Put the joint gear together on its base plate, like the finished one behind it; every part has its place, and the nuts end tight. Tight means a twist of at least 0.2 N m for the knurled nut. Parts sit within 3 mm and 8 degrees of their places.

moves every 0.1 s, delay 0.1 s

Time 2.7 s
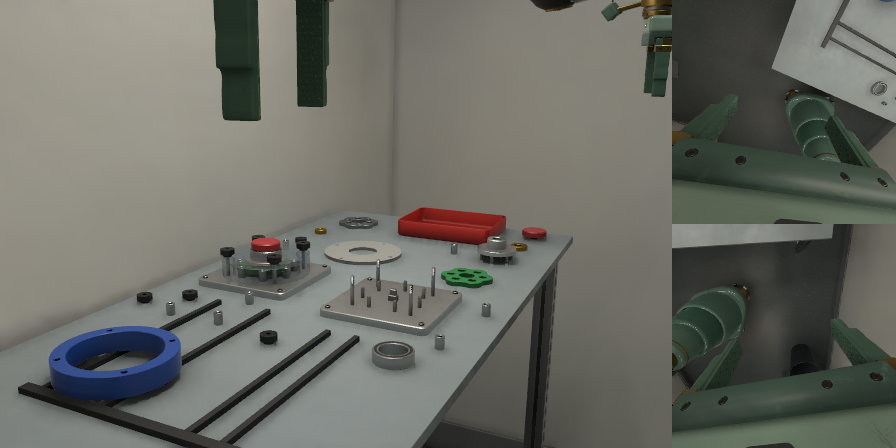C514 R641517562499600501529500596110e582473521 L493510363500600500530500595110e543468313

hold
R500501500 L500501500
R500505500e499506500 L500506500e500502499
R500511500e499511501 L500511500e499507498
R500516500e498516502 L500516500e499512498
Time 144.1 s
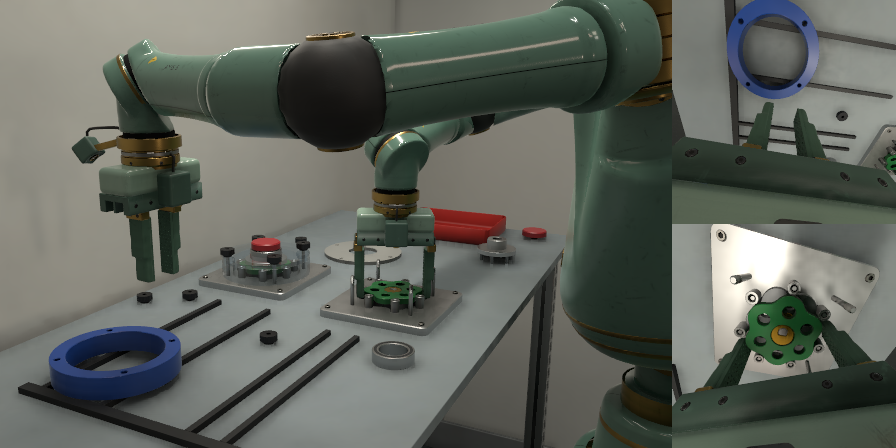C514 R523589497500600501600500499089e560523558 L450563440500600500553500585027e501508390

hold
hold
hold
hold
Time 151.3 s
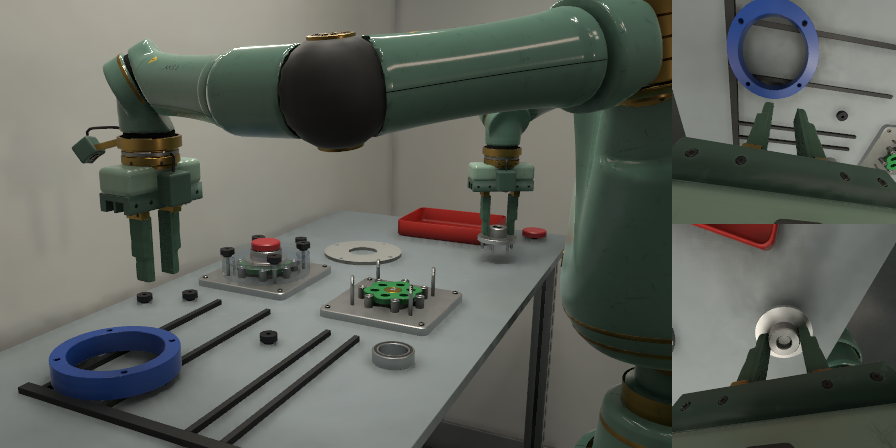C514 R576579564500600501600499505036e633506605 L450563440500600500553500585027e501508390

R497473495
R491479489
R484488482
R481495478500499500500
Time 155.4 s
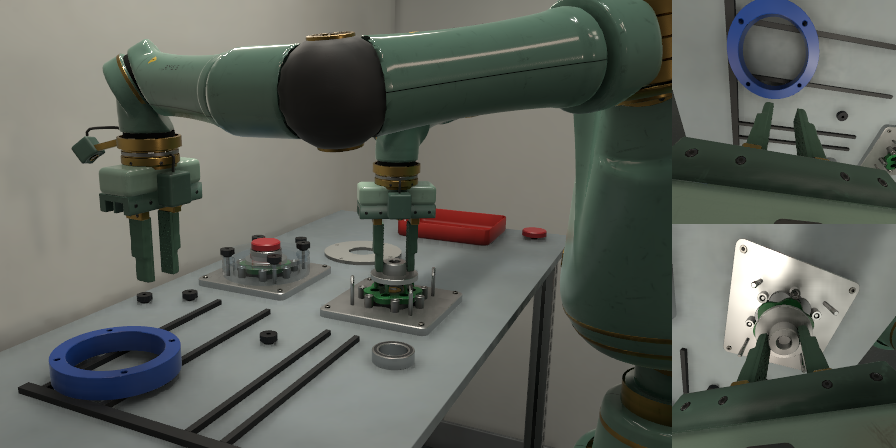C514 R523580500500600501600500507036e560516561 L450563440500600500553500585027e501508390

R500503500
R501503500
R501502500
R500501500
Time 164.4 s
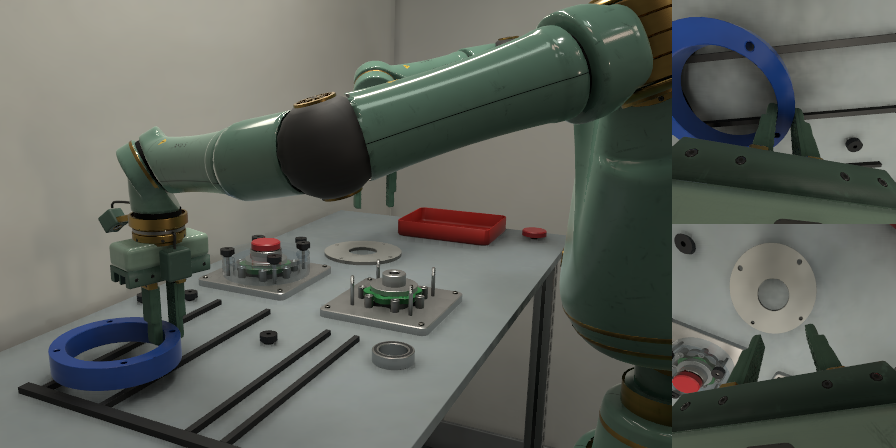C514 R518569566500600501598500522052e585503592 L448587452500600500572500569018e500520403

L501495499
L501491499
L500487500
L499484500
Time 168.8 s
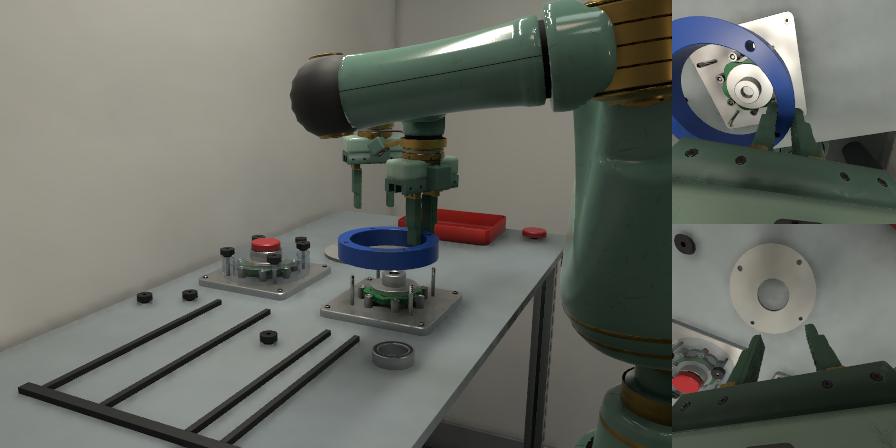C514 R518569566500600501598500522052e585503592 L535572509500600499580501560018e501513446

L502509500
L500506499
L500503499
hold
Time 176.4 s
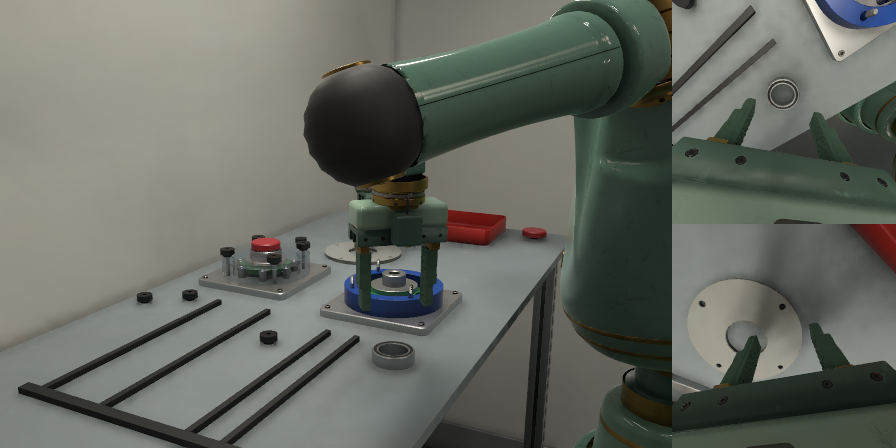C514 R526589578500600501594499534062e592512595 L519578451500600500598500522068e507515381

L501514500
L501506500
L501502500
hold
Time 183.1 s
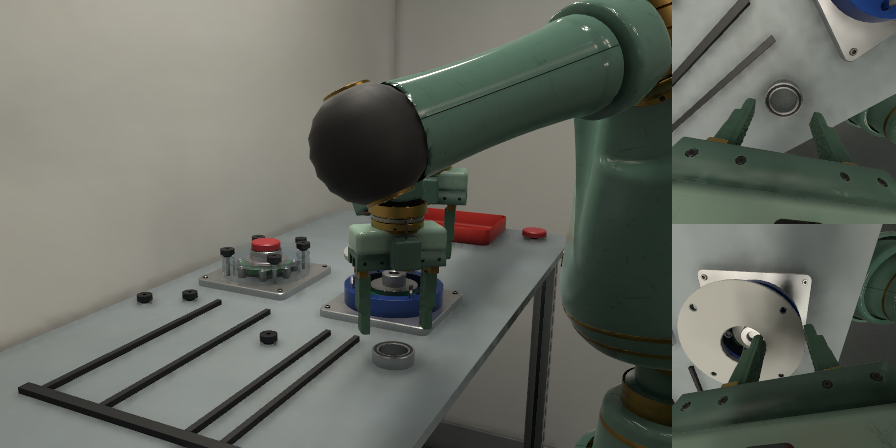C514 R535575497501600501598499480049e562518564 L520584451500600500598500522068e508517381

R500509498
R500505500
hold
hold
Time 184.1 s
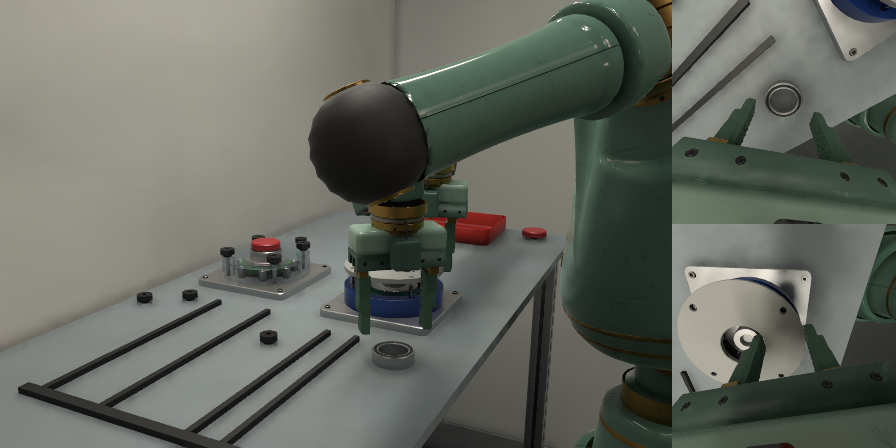C514 R535578497501600500598499479049e562520564 L520584451500600500598500522068e508517381

R500501500
R501502500
R501502500
R500501500
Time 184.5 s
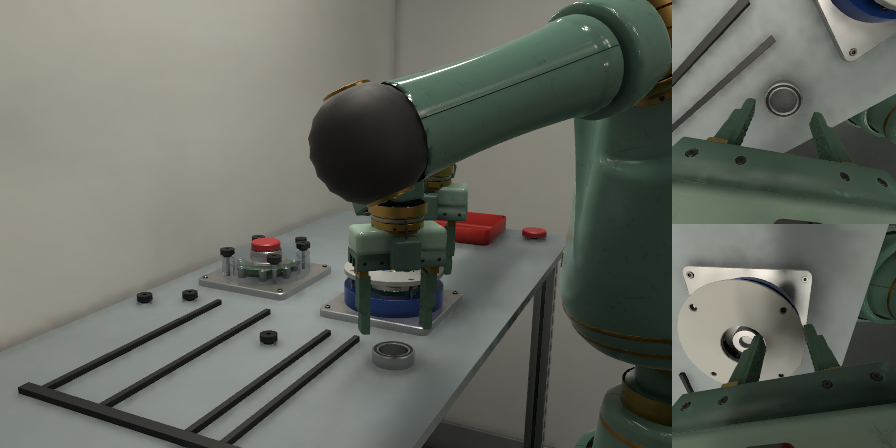C514 R535579497501600500598499479049e563520564 L520584451500600500598500522068e508517381

R500501500
R500500500
hold
R500499500
hold
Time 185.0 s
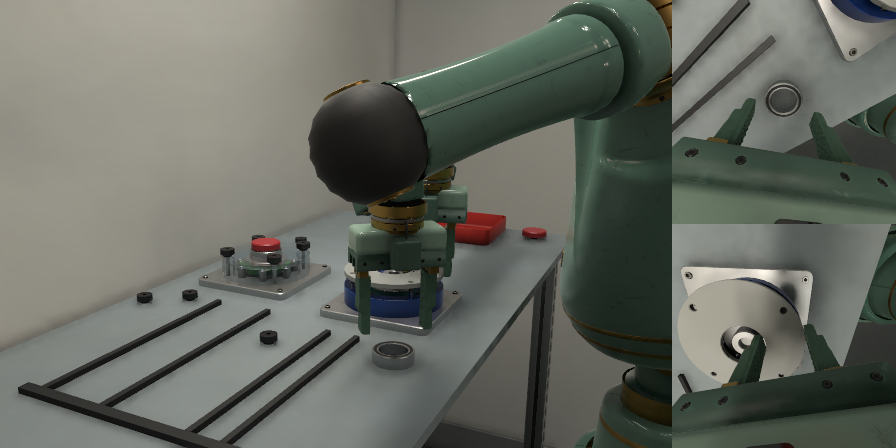C514 R535580497501600500598499479049e563521564 L520584451500600500598500522068e508517381

R500499500
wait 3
R501499499500500501514
R501499499500500501508
hold
R500500500
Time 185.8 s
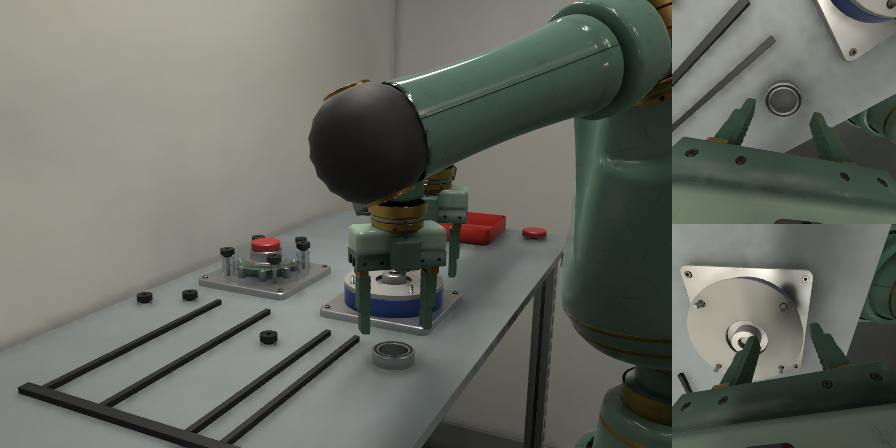C514 R535580497501600500598499479057e563521564 L520583451500600500598500522068e508517381

hold
hold
hold
R500493500 L500502500
R501486501 L499505500
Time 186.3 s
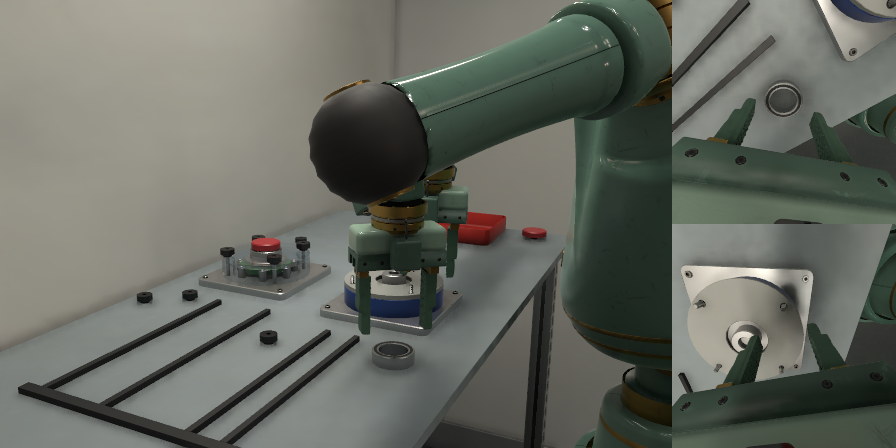C514 R535579497501600500598500479057e562520564 L520584451500600500598500522068e508517381

R503481505 L499508500
R507479511501501499500 L499510501
R515485522500502499500e512494522 L500511501
R523494533500503500500 L501510500
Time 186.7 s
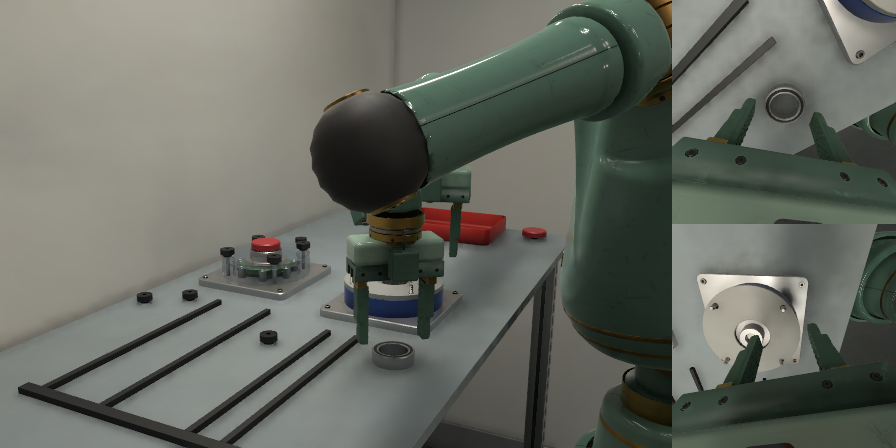C514 R538571502501600501597499478057e564516569 L519588451500600500598500522068e508519382

R528500539500504500500 L501509500
R528500539500504500507 L500508500
R527500538500504499500 L500507500
R527500538501504499500 L500504500500500500460
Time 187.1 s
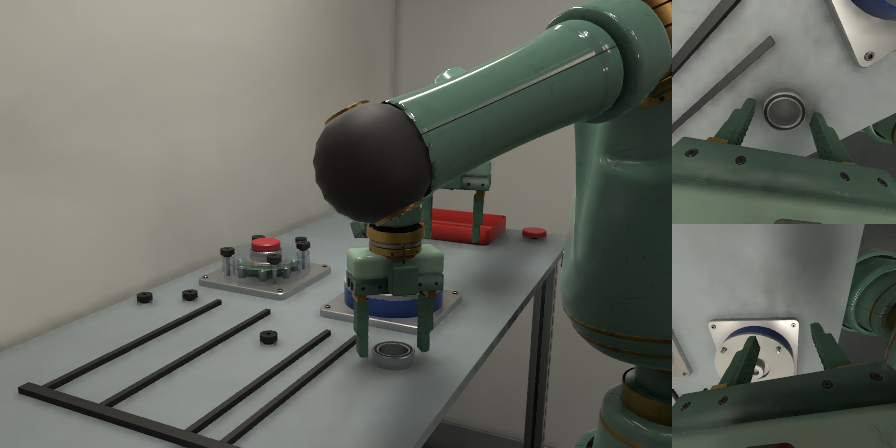C514 R549571518500600500596500472064e578515585 L519592451500600500598500522068e509521382

R526500537501504499500e538499529 L500502500500500500460
R525501536500503500500 L500500500500500500460
R525501537500503500500
R525501538501504499500
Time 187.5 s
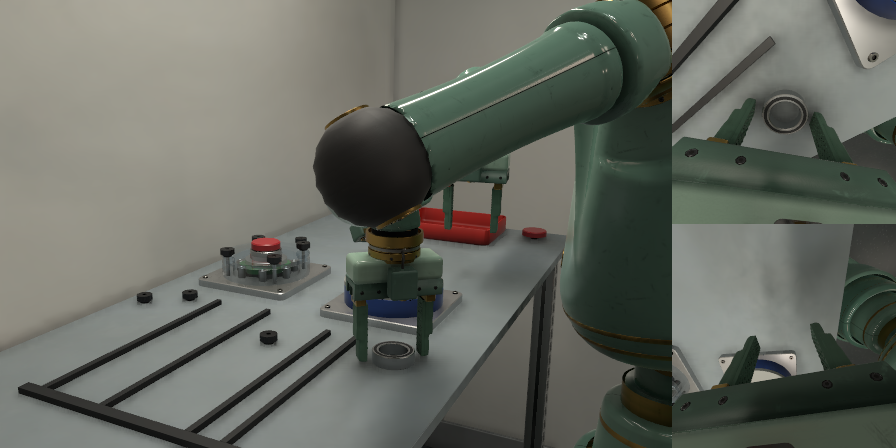C514 R560571534500600500595500468064e596514597 L519592451500600500598500522064e509522382

R526501538501504499500 L501500500500500500460
R526501538500504500500 L501500500500500500490
R526501538500504500500 L501500500500500500490
R527500539501503499500 L501500500500500500490
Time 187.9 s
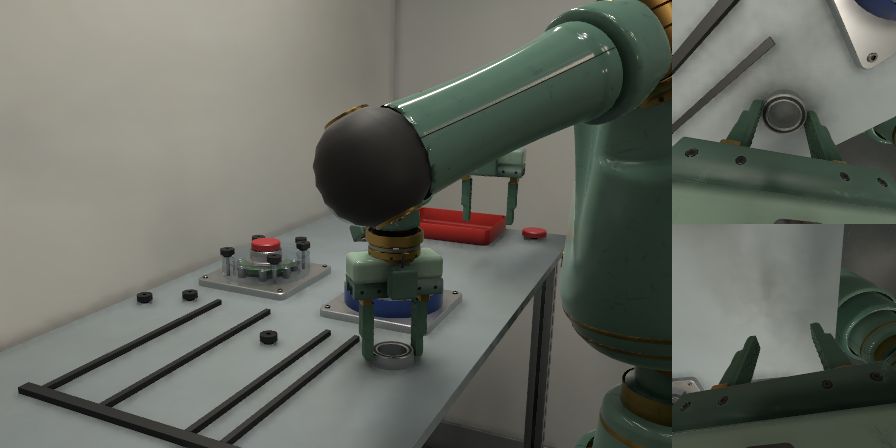C514 R570572550500600500592500462064e619510604 L519592451500600500598500522053e509522382

R527500538501503499500
R526500537500504500500
R525500537500504500500
R525499538500504500500
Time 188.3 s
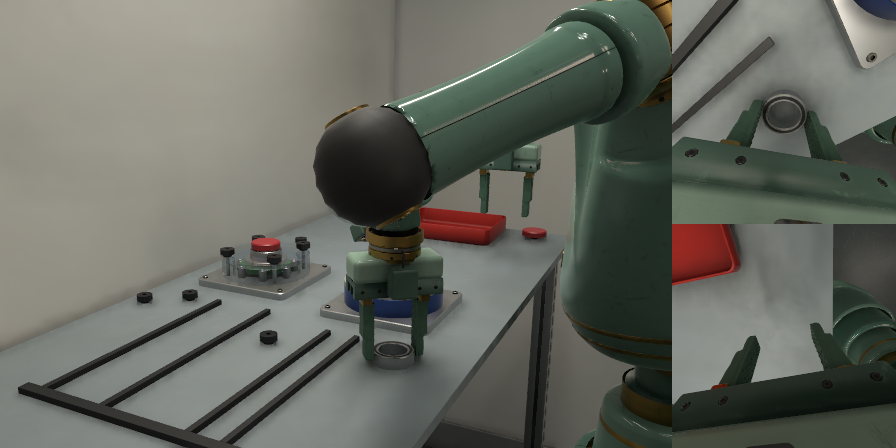C514 R581572567500600500590500457064e642505604 L519592451500600500598500522053e509522382

R525499538501504500500
R526499538501504500500
R526499537500503499500
R526499537500503499500
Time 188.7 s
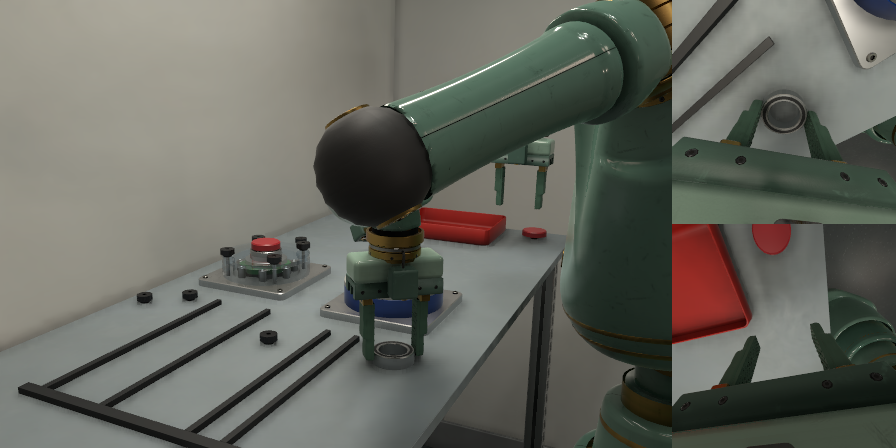C514 R592572583501600500588500453064e661500599 L519592451500600500598500522053e509522382

R526500537501504500500
R526500537501504500500
R522506533500503500500
R517513526500503500500
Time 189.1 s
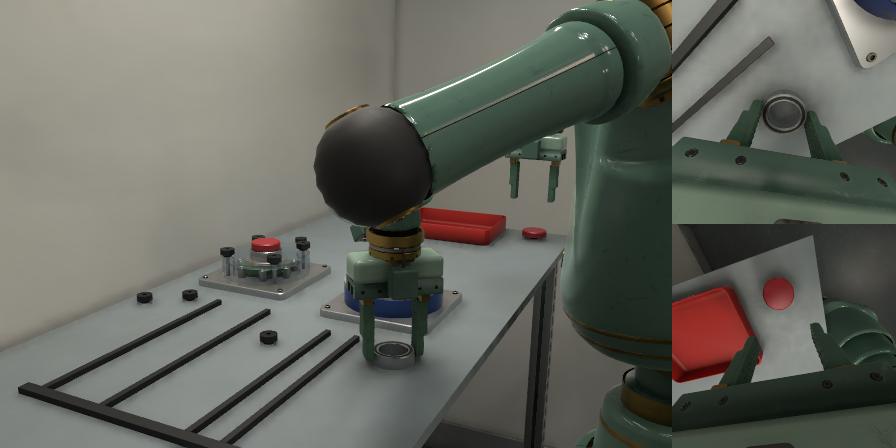C514 R602573598500600500585500448064e671496593 L519592451500600500598500522053e509522382

R509520515
R503522506
R500519501
R500514499
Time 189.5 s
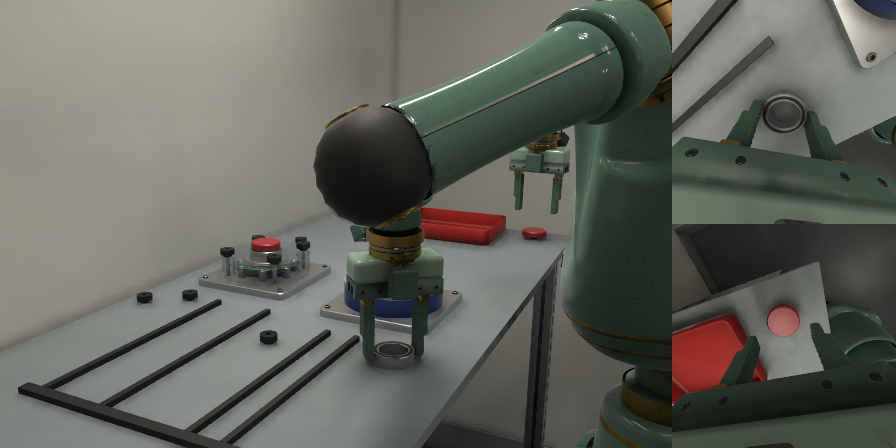C514 R605581603500600500585500447064e670496594 L519592451500600500598500522053e509522382

R501508499
hold
hold
hold
R500502500 L499495500
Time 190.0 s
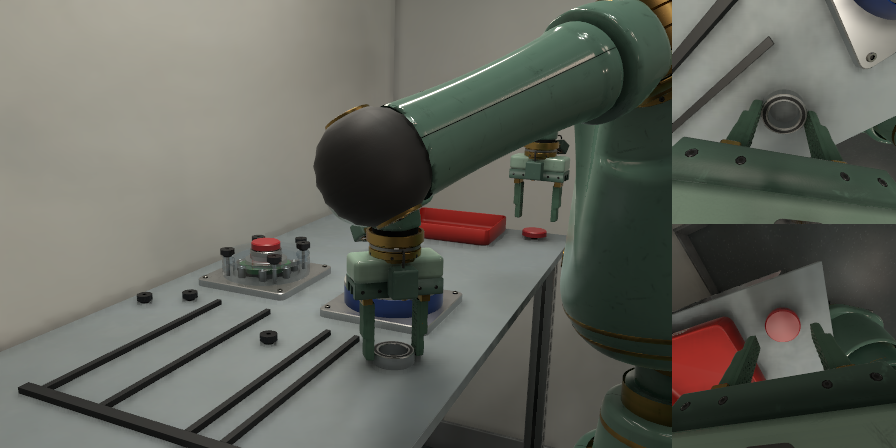C514 R605583602500600500585500447064e669497594 L519592451500600500598500522053e509522382

R500505501 L499489500
R500507501 L500482500
R500509500 L501476499
R500510500 L501470500
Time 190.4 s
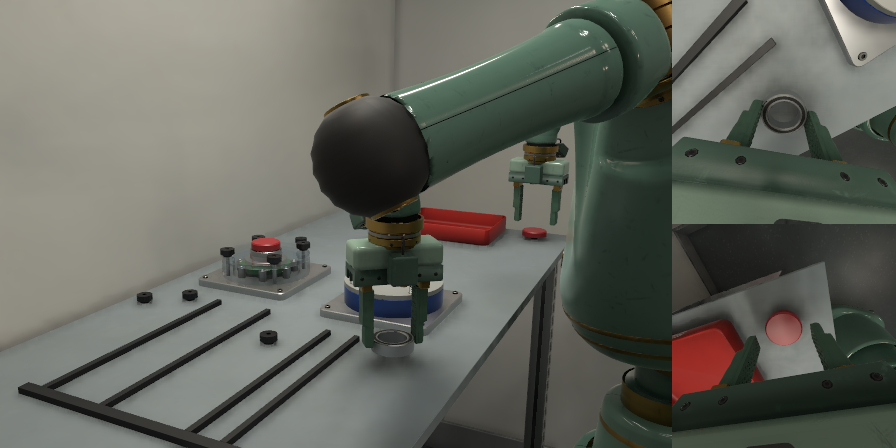C514 R605586603501600500585500447064e668497595 L519585451500600500598500522053e508518381

R500510501 L501467503500499500500
R501509501 L502473512
R501508500 L503481523500498500500
R500507500 L503490532500497500500
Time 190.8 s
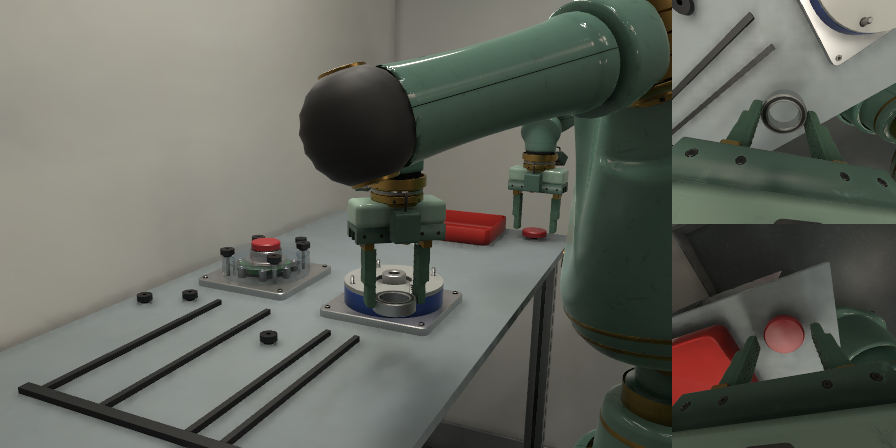C514 R605590603501600500585500447064e666498596 L520574456500600500597500524053e504514386

R500505501500500500460 L502496536500497500500
R501502501500500500460 L503499535500497500500
R501500500500500500460 L504499535500497500500
R500500499500500500490 L504499535501497500500e494506537
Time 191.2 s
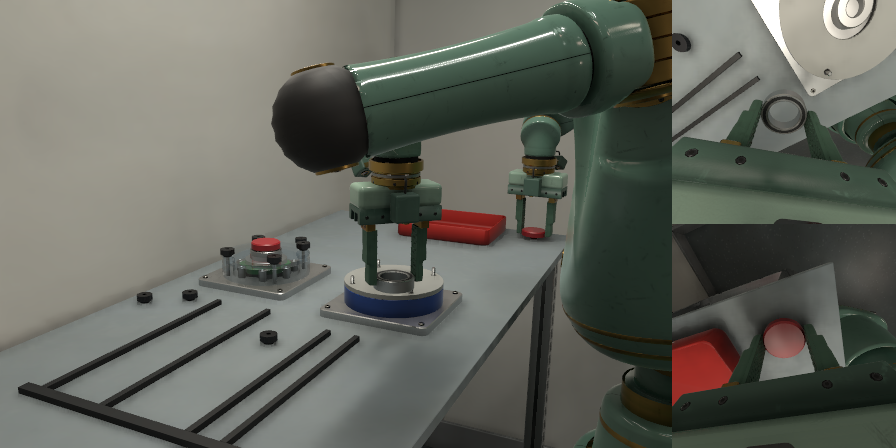C514 R605592603501600500585500447049e666499596 L521573471500600499596500528053e498514403

R500500499500500500490 L503499537501497500500
R500500499500500500490 L503499537501497500500
L502499536500497500500
L503500533501497500500
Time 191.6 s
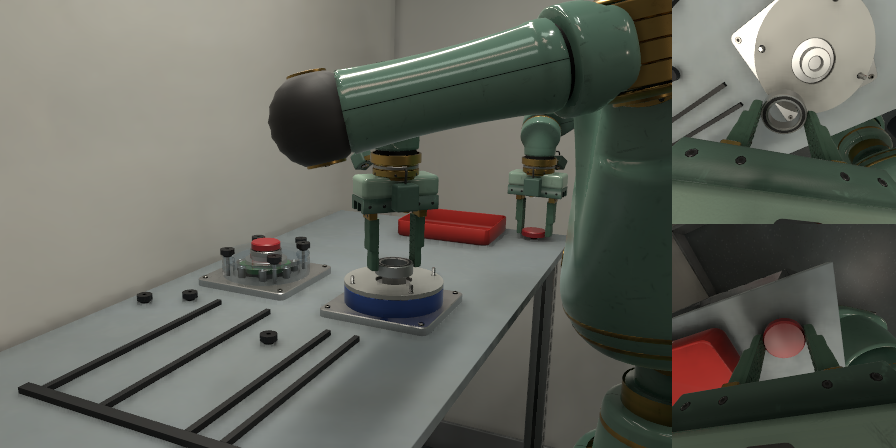C514 R605592603501600500585500447049e666499596 L522573487500600499595500533053e497515420

L503501531501498501500
L503502525501498501500
L503504519
L502506510
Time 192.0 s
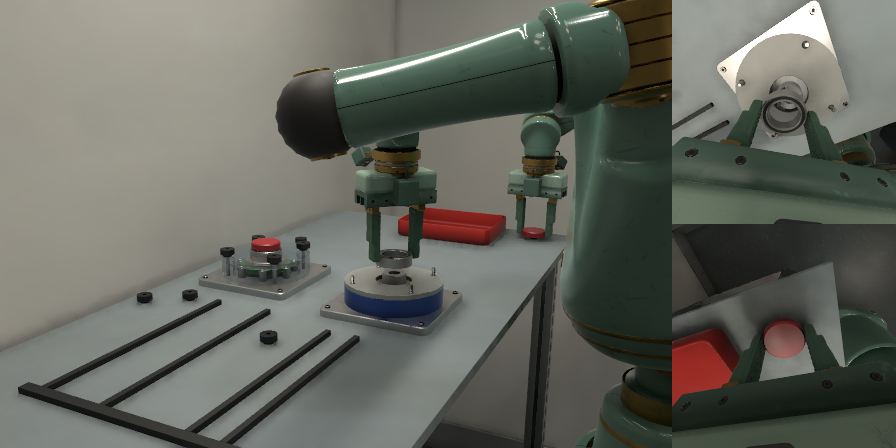C514 R605592603501600500585500447049e666499596 L523575498499600500594500535053e497516431

L501507503
L501505500
hold
hold
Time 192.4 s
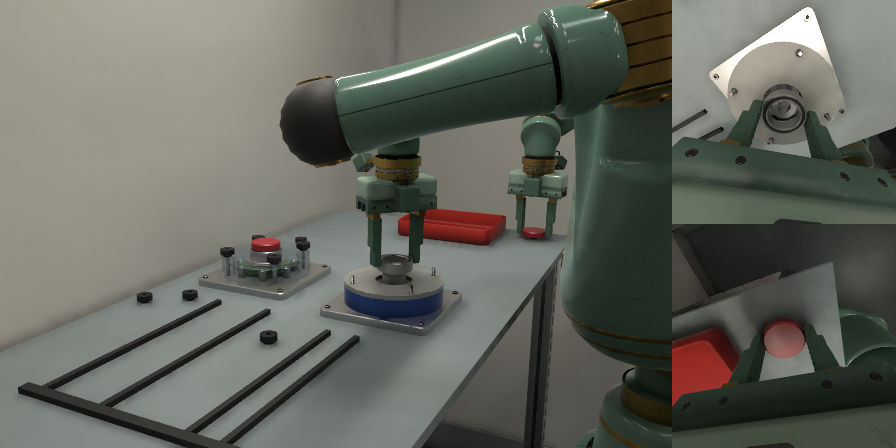C514 R605592603501600500585500447049e666499596 L523577499499600500594500535053e498518432

hold
L499500499
hold
L499501500500499499500
L500502500
L500503500
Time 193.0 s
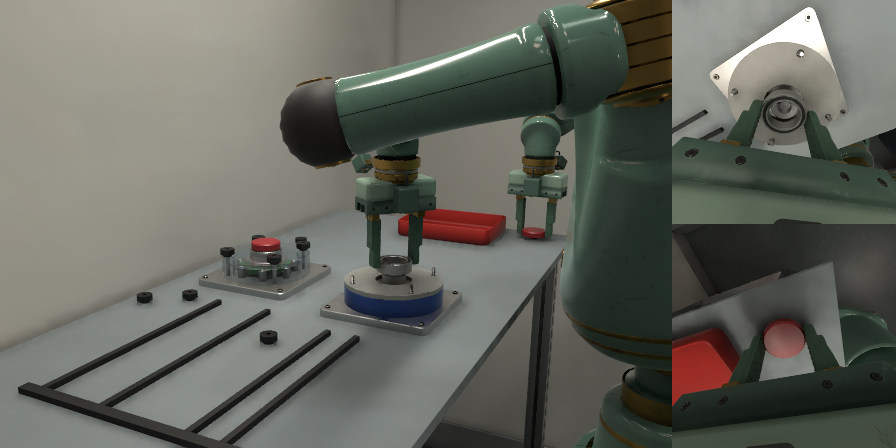C514 R605592603501600500585500447049e666499596 L523578499500600500593500536053e498518431

L500503500
L500503500
L501503500
L500503500
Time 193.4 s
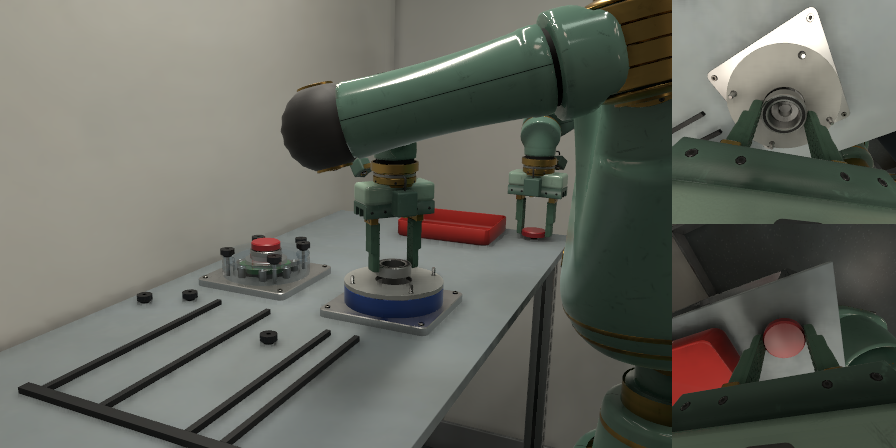C514 R605592603501600500585500447049e666499596 L523579499500600500593499536053e498519431

L500502500
L501501500
L501501499
hold
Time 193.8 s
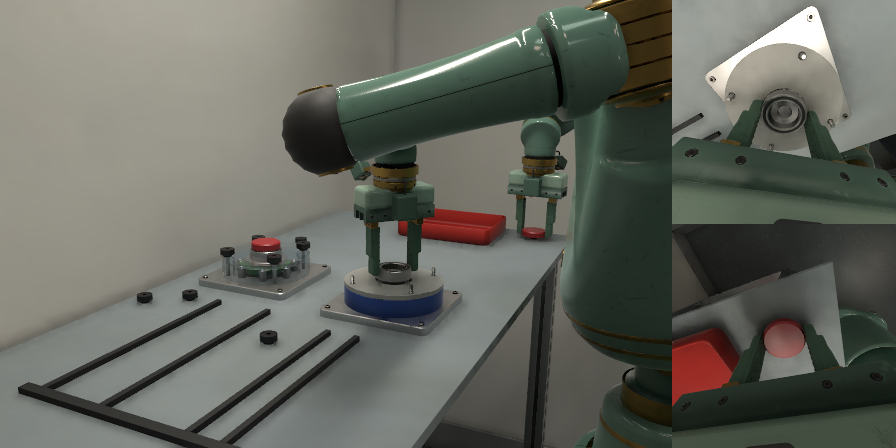C514 R605592603501600500585500447049e666499596 L523580499500600500593500536053e499520431

hold
L500499500
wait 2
L500500500
hold
L500501500
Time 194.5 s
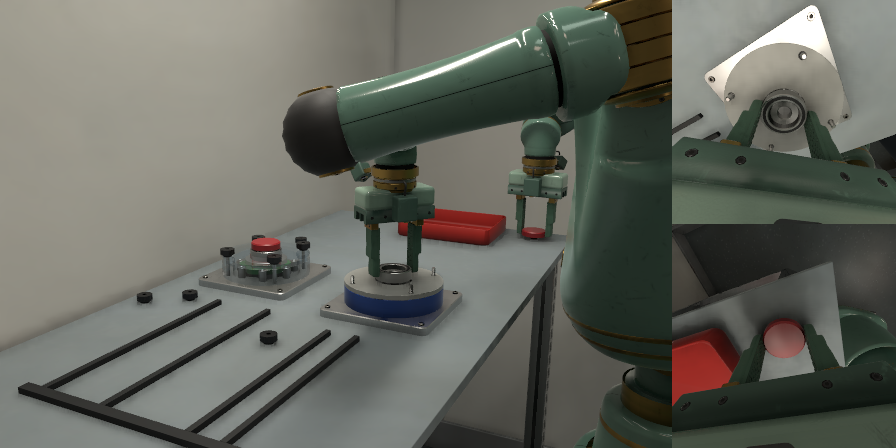C514 R605592603501600500585500447049e666499596 L523581499500600500593500536053e499520431

L500502500
L501502499
L501503499
L500503499
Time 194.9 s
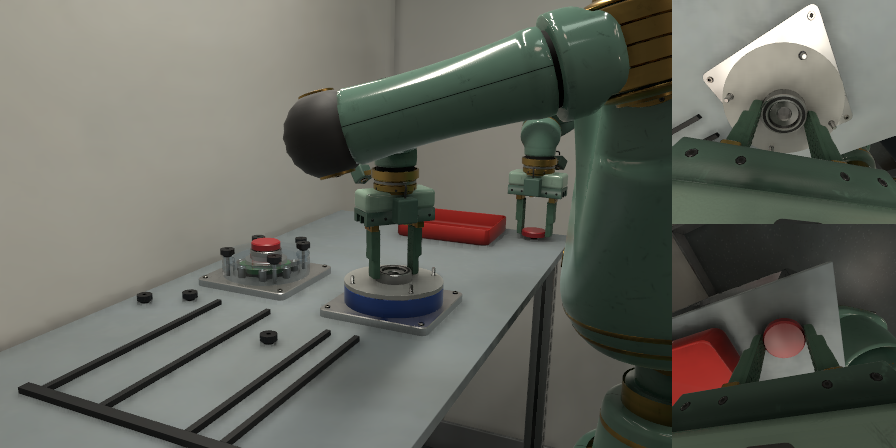C514 R605592603501600500585500447049e666499596 L523582499500600500593500536053e499521431

L500503500
L500502500
L500502500
Le502505500
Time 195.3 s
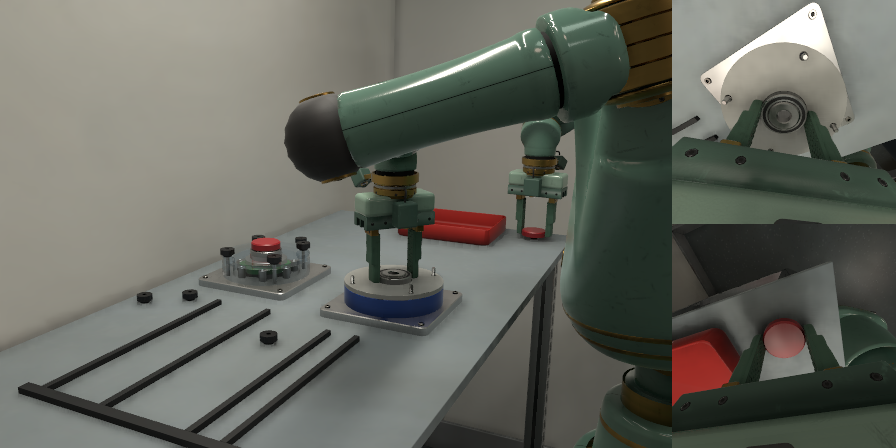C514 R605592603501600500585500447049e666499596 L523583499500600500593500536053e499522431

L500502499
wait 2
L500500499
L500500499500500500515
L500499499500500500509
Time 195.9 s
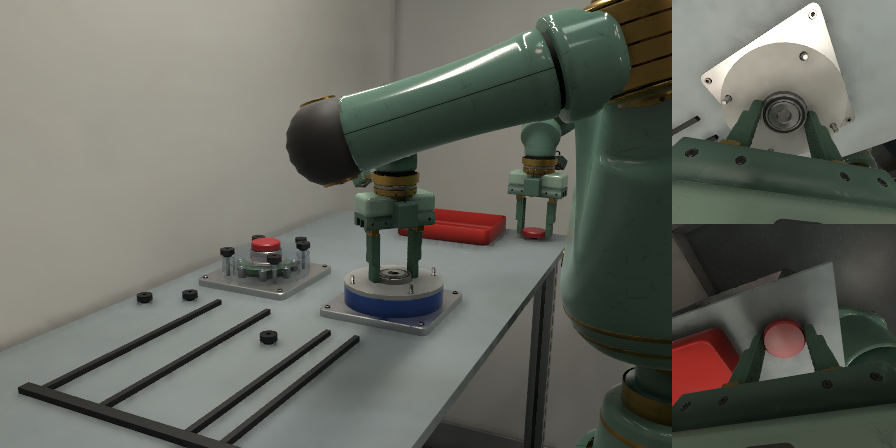C514 R605592603501600500585500447049e666499596 L523583499500600500593500536053e499523431

hold
hold
hold
hold
R500493500 L500494500
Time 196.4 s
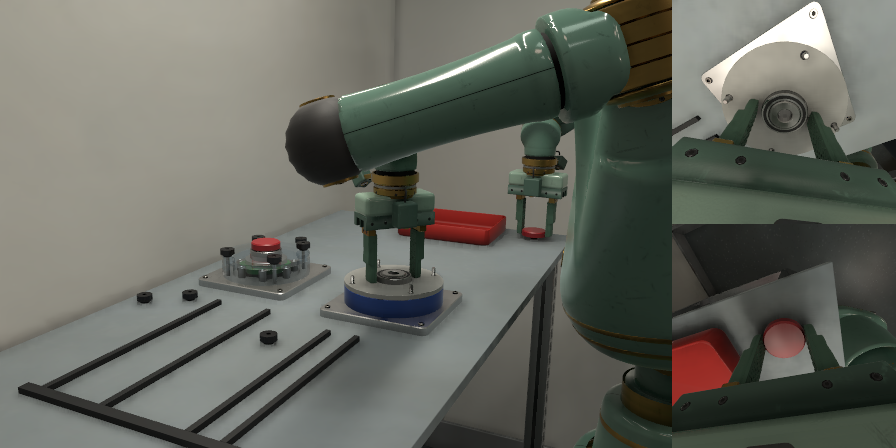C514 R605592603501600500585500447049e666499596 L523583499500600500593500536062e499523431

R500485500 L500487500
R500477500e511497494 L499479499
R500471499 L497477496500498500500
R499463497 L491484493500492500500
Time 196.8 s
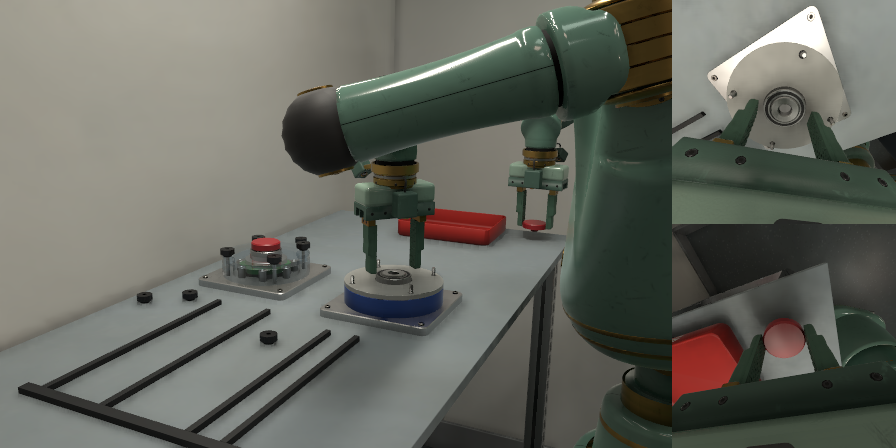C514 R605585603500600500585500447049e669497594 L522576499500600501593500536062e497517430

R496459494 L486492490500487500500
R487472482500499500500 L482497487499484500500
R478487471500498500500 L481499485499484500474
R472497465500498500500 L480500485500484500500
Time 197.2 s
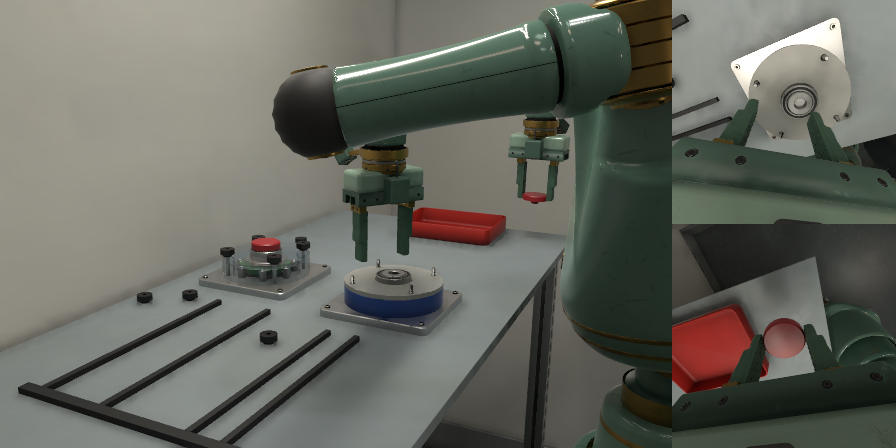C514 R601571598500600501585500447049e669496594 L516573494500600500584500554061e496514424

R471500464500498500500 L480499486500484500500
R471501463500498500500 L480499486500484500500
R470501463499498500500e460511517 L480499485500484500500
R470501463499498500500 L480500484500484500500
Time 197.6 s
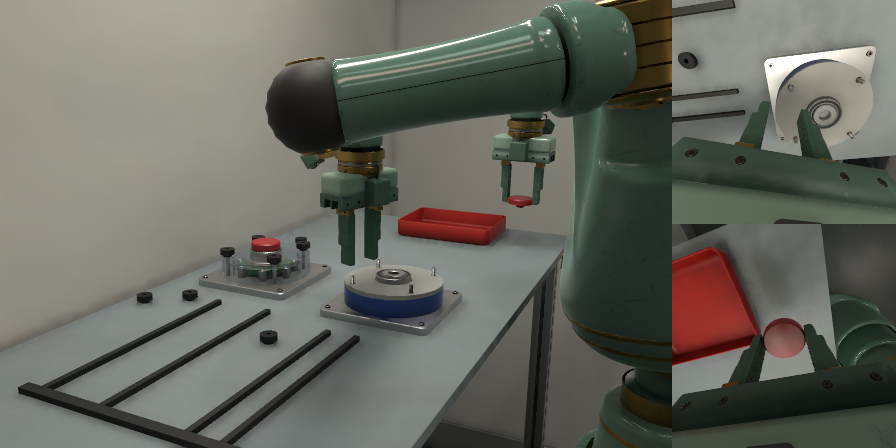C514 R589572582501600501586500450049e655502601 L508573488500600500569500572036e496512416

R471500464 L481500484500484500500
R472500464500498500500 L482501484500484500500
R472498464 L480500485500484501500
R472499464500498501500e449509503 L480500485500484501500
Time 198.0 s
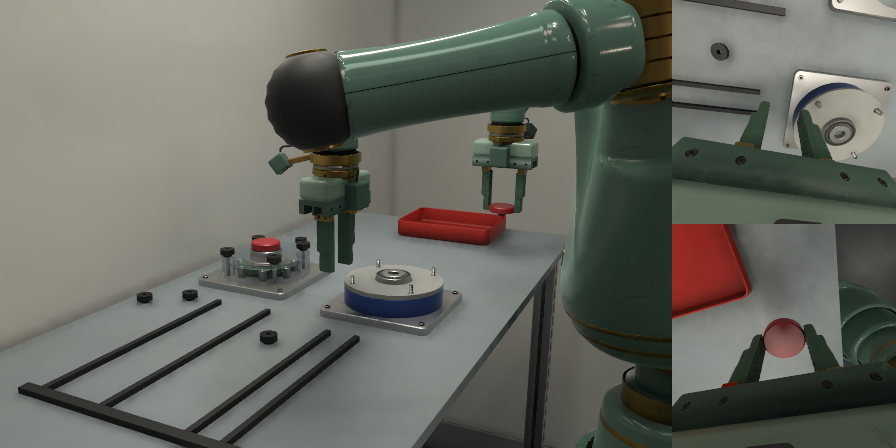C514 R576572567501600501588499452049e634507605 L499573481500600500550500587036e497511409

R471499464500498501500 L480500485500484500500
R472499465499498500500 L480500486500484500500
R471499465499498500500 L480499485500484500500
R471499465 L481500485500484500500
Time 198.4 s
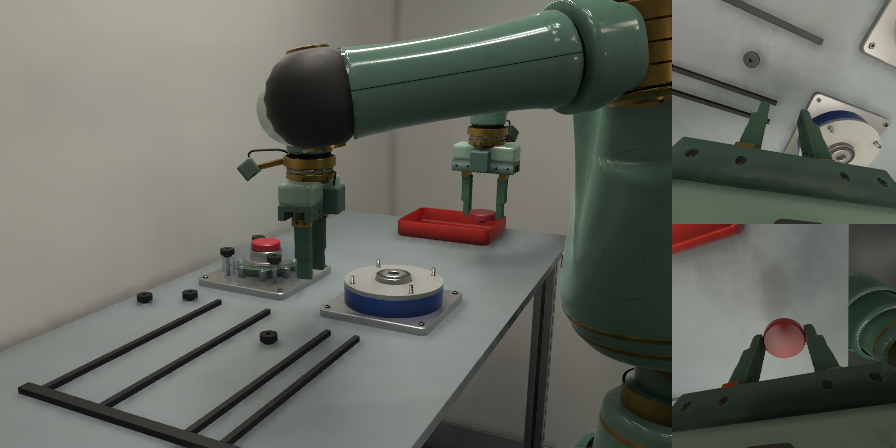C514 R564572551501600501589499454049e611511603 L490573475500600500528500596036e497510403

R471499466500498501500 L480500485500484500500
R471500465 L480500486500484501500
R471500463500498501500 L482501486500485501500
R471499463 L487510489500489500500
